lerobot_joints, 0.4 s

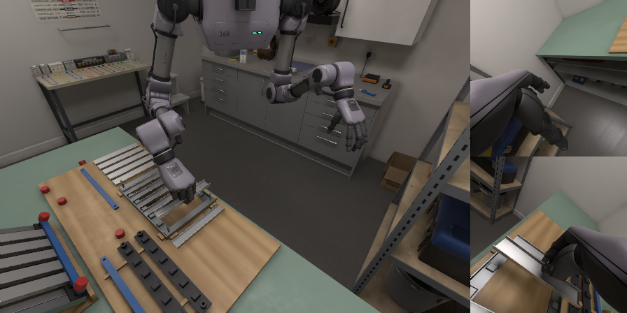R joints -10 18 114 32 -69 -25, 412 -292 98, 0 -1 -100, 86 51 0, 0, tips 15 40 124, 21 53 125, 5 52 125, -12 42 57, -27 39 52. L joints -5 -3 131 -2 -89 -2, 410 260 214, 0 0 -100, -100 0 0, 96, tips 15 12 123, 26 -105 124, 5 -106 125, -16 -106 122, -40 -102 103. Torso joints 655. Base. Camera 933 -315 634, -76 27 -60, 32 95 2
{"right_j1.pos": -10.1, "right_j2.pos": 17.5, "right_j3.pos": 114.0, "right_j4.pos": 32.3, "right_j5.pos": -68.7, "right_j6.pos": -24.7, "right_grip.pos": 0, "right_thumb_x.pos": 14.8, "right_thumb_y.pos": 39.7, "right_thumb_z.pos": 124.2, "right_index_x.pos": 20.9, "right_index_y.pos": 52.6, "right_index_z.pos": 125.1, "right_middle_x.pos": 5.0, "right_middle_y.pos": 51.9, "right_middle_z.pos": 125.2, "right_ring_x.pos": -11.7, "right_ring_y.pos": 41.9, "right_ring_z.pos": 56.9, "right_little_x.pos": -27.5, "right_little_y.pos": 38.9, "right_little_z.pos": 52.1, "left_j1.pos": -4.9, "left_j2.pos": -3.4, "left_j3.pos": 131.2, "left_j4.pos": -2.4, "left_j5.pos": -89.3, "left_j6.pos": -2.2, "left_grip.pos": 100, "left_thumb_x.pos": 15.0, "left_thumb_y.pos": 12.0, "left_thumb_z.pos": 123.1, "left_index_x.pos": 25.9, "left_index_y.pos": -105.4, "left_index_z.pos": 124.4, "left_middle_x.pos": 5.0, "left_middle_y.pos": -106.2, "left_middle_z.pos": 125.3, "left_ring_x.pos": -16.1, "left_ring_y.pos": -106.3, "left_ring_z.pos": 121.7, "left_little_x.pos": -39.7, "left_little_y.pos": -102.0, "left_little_z.pos": 103.2, "t1.pos": 654.5, "forward.pos": 0.0, "left.pos": 0.0, "turn_left.pos": 0.0}

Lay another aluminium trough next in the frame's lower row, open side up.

{"right_j1.pos": -17.5, "right_j2.pos": 22.4, "right_j3.pos": 112.9, "right_j4.pos": 36.6, "right_j5.pos": -59.7, "right_j6.pos": -25.2, "right_grip.pos": 0, "right_thumb_x.pos": 15.7, "right_thumb_y.pos": 47.6, "right_thumb_z.pos": 121.7, "right_index_x.pos": 20.9, "right_index_y.pos": 47.9, "right_index_z.pos": 123.3, "right_middle_x.pos": 5.0, "right_middle_y.pos": 48.2, "right_middle_z.pos": 123.3, "right_ring_x.pos": -11.7, "right_ring_y.pos": 43.2, "right_ring_z.pos": 55.4, "right_little_x.pos": -27.5, "right_little_y.pos": 40.2, "right_little_z.pos": 50.5, "left_j1.pos": -4.8, "left_j2.pos": -3.5, "left_j3.pos": 131.2, "left_j4.pos": -2.6, "left_j5.pos": -89.3, "left_j6.pos": -2.3, "left_grip.pos": 100, "left_thumb_x.pos": 15.0, "left_thumb_y.pos": 11.9, "left_thumb_z.pos": 123.1, "left_index_x.pos": 25.9, "left_index_y.pos": -105.4, "left_index_z.pos": 124.4, "left_middle_x.pos": 5.0, "left_middle_y.pos": -106.2, "left_middle_z.pos": 125.3, "left_ring_x.pos": -16.1, "left_ring_y.pos": -106.3, "left_ring_z.pos": 121.7, "left_little_x.pos": -39.7, "left_little_y.pos": -102.0, "left_little_z.pos": 103.2, "t1.pos": 654.6, "forward.pos": -0.2, "left.pos": -0.1, "turn_left.pos": 0.0}
